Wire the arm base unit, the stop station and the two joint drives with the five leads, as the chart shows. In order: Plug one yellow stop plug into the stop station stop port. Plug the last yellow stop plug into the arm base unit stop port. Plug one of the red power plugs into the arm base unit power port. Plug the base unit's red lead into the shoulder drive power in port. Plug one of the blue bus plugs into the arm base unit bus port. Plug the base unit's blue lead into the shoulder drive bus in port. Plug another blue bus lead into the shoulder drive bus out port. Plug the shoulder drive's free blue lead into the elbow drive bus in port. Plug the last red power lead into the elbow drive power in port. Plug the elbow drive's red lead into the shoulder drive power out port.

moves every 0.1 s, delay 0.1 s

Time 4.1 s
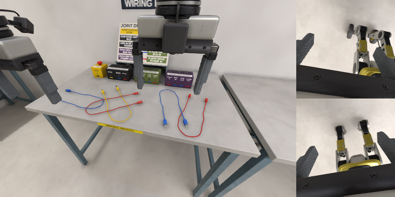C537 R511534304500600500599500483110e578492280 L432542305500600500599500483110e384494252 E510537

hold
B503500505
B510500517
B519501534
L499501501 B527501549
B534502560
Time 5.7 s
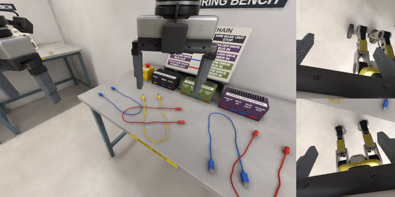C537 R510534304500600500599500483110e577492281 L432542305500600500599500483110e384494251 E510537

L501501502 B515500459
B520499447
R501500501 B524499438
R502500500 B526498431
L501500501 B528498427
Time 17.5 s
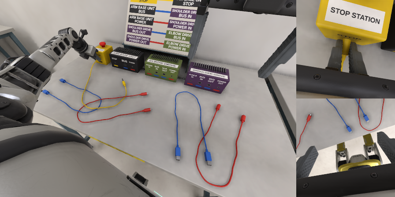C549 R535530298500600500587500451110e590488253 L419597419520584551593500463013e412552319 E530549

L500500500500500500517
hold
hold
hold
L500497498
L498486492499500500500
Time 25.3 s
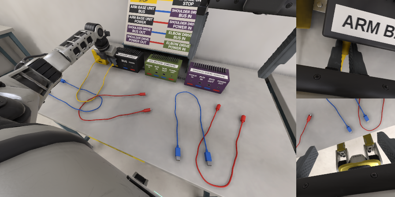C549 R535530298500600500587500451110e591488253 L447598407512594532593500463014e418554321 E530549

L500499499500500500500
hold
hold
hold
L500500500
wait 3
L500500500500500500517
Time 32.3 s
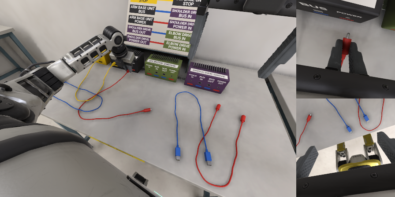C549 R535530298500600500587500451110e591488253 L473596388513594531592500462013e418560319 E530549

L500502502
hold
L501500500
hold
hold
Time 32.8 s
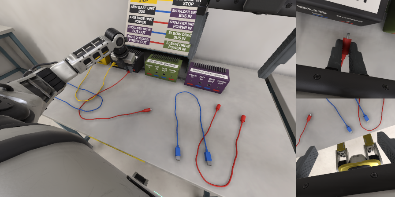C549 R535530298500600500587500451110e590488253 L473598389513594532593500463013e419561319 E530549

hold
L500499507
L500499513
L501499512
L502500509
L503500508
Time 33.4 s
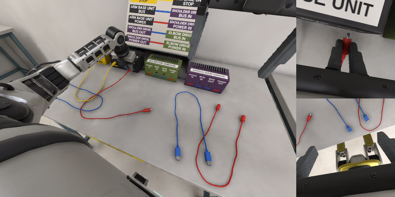C549 R535530298500600500587500451110e590488253 L473598392513594531593500463013e421560321 E530549

L504500509
L505499511
L505499512
L505500512
L503499507
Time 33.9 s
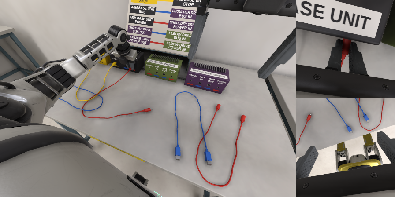C549 R535530298500600500587500451110e591488254 L475598396512595530593500463013e426560323 E530549

L501500504
L500499501
L500499499
L499499498
hold
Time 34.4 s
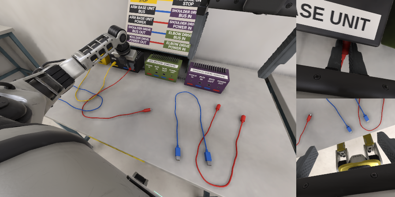C549 R535530298500600500587500451110e591488253 L475598395512594531593500463013e424560322 E530549

hold
hold
L500499499500500500500
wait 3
L500500500
hold
hold
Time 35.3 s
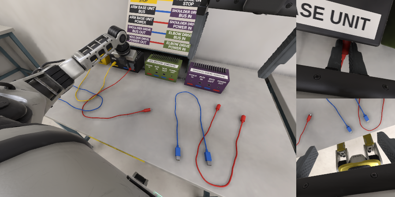C549 R535530298500600500587500451110e591488253 L475598396513594532593500463013e424561322 E530549

hold
R512505495501500499460 L500500500500500500517
R526510490502500499460 L500498499
R540515486504500498460 L498487493
R547518483504500498460 L497476486500502500500
R549519481504500497500e536515463 L501473474500508500500
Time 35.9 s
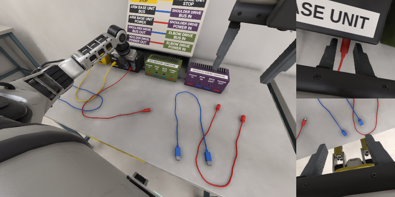C549 R545534295501600503587500451068e599491247 L474596395513594532593500463030e423560322 E530549

R550519481505500497500e532516459 L507475464500514500500
R550519482505500497500e529519458 L512483458499518500500
R550520482504500497500e526522457 L516492454499519500500
R550519482504500497500 L518498453499519500500
R550519481504500497500 L519501453499518500500
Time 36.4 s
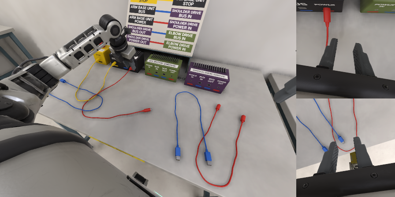C549 R572545285506599512587501451030e616501226 L479585376520594528581500441030e414557318 E530549

R550519481504500497500 L519501453500518500500
R550519482504500497500 L519501452500519500500
R549519482505501497500 L518501452499519500500
R549519482505501497500 L518503453499519500500
R550519481505500496500 L519507456499519500500
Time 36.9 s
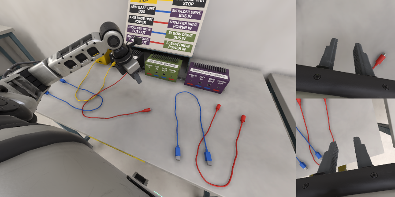C549 R598555276511597521587501451030e623516201 L489585351528594520557501418030e410557315 E530549

R549519482504500496500 L520512460499518500500
R545517484504500497500 L517516463499516500500
R539515486503500498500 L512517467500514500500
R529511489503500498500 L507515474500511500500
R520507492 L504511482500507500500
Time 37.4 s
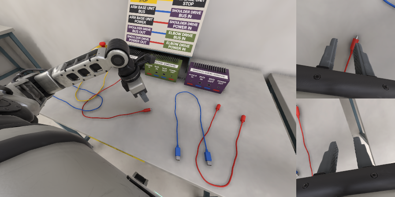C549 R623564267515595528587500451030e620526181 L498592330532594510529500404030e412562314 E530549

R510503496 L502506490499504500500
R504501499
hold
hold
L500512500
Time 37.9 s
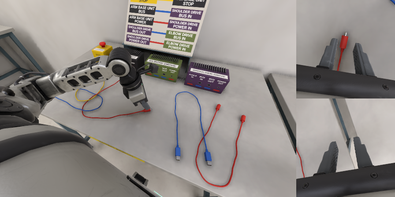C549 R628566265516594530587500451030e619527177 L499595325533594507522500402030e412563313 E530549

L501523500
L500525500
L500520500
L500513500
L501508500
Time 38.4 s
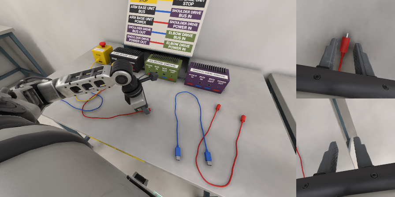C549 R628566265517594530587500451030e619527177 L499604325533594507522500402030e411566310 E530549

hold
hold
L500500500500500500470
hold
hold
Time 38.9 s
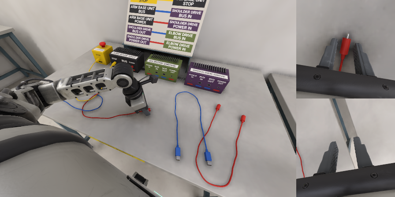C549 R628566265517594530587500451030e619527177 L499606325533594507522500402022e411566310 E530549

hold
L501499501
L505491506500499500500
L510480512500496500500
L515470513500491500500
L520465510500485500500
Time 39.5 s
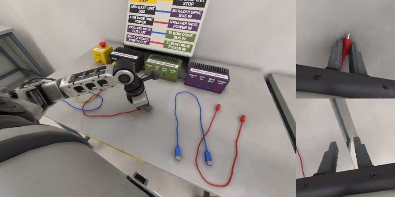C549 R628566265517594530587500451030e619527177 L501602327533594508524500403013e414567312 E530549

L525467509501482500500
L530475510501482500500
L536485513500482500500
L540492517500482500500e546494517
L542497519500482500500e544490514
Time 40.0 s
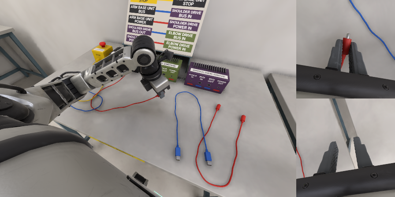C549 R628566265517594530587500451030e619527177 L515587333529594518552500415013e436569321 E530549

L542499520501482499500
L542500519501482499500
L541502520500482500500
L540505521500482500500
L537510522501483499500
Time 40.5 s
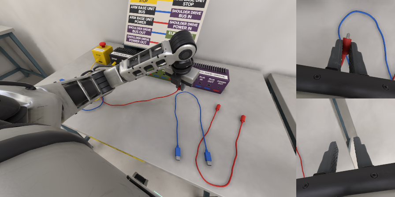C549 R628567265517594530587500451030e619527177 L540587345520594526580500440013e466565325 E530549

L530515522501484499500
L523519520501486499500
L514519517501490499500
L508517513500494499500
L503512508500497500500
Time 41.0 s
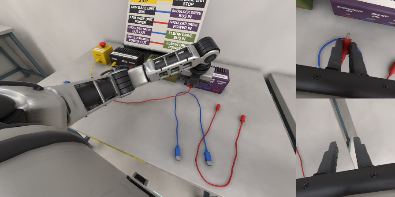C549 R628567265517594530587500451030e619527177 L552594354513594531592500460013e477564323 E530549

L501507505
L501504502
hold
hold
hold
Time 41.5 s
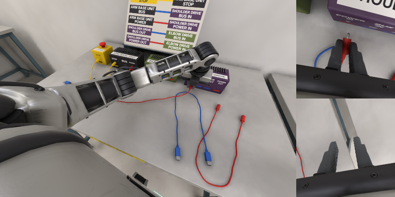C549 R628567265517594530587500451030e619527177 L553598357512594532593501463013e479564322 E530549

L500499507
L500499513
L501499512
L502499509500499499500
L503499508
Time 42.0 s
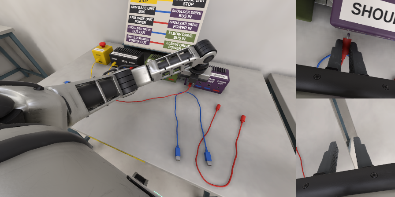C549 R628567265517594530587500451030e619527177 L553598361512594532593500463013e479563322 E530549

L504500509500500500500
L504499511
R500501501 L505499513
L504500512
hold
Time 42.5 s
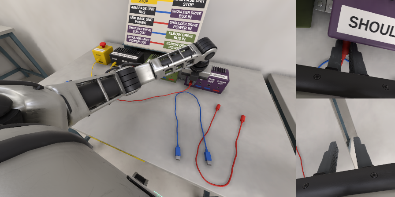C549 R628567265517594530587500451030e619527178 L555598364511595530593500463013e482561323 E530549

L501500504
L500500501
L499500499
L499499498
hold
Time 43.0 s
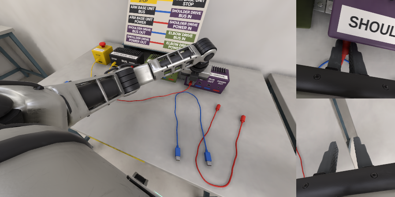C549 R628567265516594530587500451030e619527177 L554598363513594532593500463013e481561322 E530549

hold
hold
L500499499500500500500
hold
hold
hold
L500500500
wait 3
L500500500500500500517
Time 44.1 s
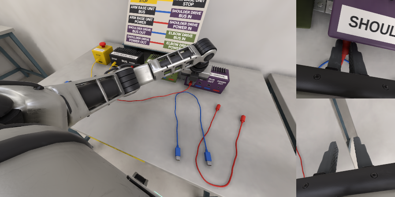C549 R628567265517594530587500451030e619527177 L555598364513594532593500463013e481561322 E530549

hold
hold
hold
L499497498
L496486493500499500500
L489475489500497500500
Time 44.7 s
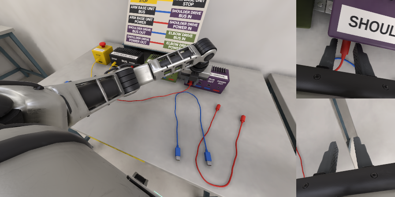C549 R628567265516594530587500451030e619527177 L554597363513594532593500463030e480561323 E530549

L473471489500493500500
L457475491500488500500
L446486494499486501500
L442495497499486501500e455505508
L441500499499485501500e447495510
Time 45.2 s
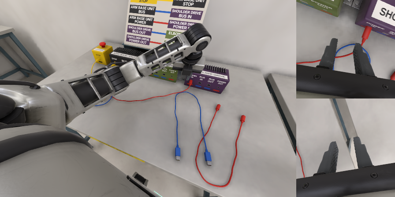C549 R628567265516594530587500451030e619527177 L538585358508594534597500477030e469563325 E530549

L440500499500485500500e443486510
L440501499500486500500e441480507
L440501499499486501500e442477503
L441500499499485501500e444474498
L440501498499485500500e445477491
